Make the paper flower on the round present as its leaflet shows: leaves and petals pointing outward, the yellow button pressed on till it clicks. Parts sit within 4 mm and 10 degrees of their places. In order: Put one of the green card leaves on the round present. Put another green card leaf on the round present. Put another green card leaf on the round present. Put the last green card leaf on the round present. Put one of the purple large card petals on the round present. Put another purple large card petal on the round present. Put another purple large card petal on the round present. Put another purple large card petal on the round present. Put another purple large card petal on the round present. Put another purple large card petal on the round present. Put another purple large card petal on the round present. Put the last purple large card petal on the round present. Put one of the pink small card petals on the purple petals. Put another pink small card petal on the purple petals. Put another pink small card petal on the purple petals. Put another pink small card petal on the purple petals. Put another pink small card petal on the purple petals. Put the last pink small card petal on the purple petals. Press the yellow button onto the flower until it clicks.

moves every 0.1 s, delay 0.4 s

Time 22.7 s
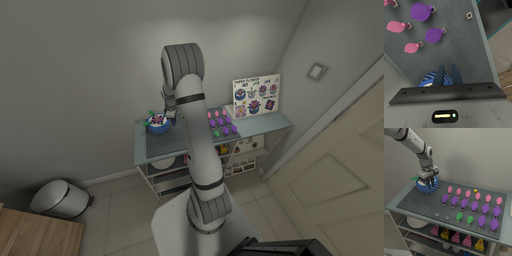C547 R472654400503600500481501402018e495535334

R565517482499537499500
R560528484500534499500
R547535488500526499500
R532535492499517499500
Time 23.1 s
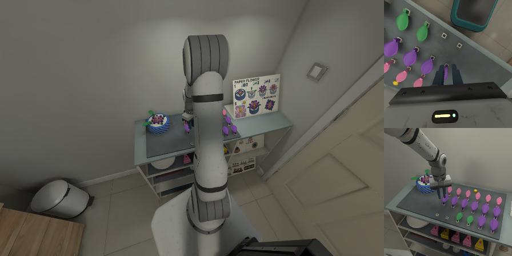C547 R501654393502600497432500426018e508530329

R516526496499509499500
R506515499
R501505500
R500502500
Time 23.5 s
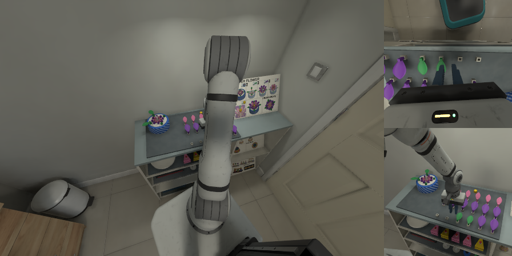C547 R525664386501600496406499466018e519532332

hold
hold
R500505501
R500511502
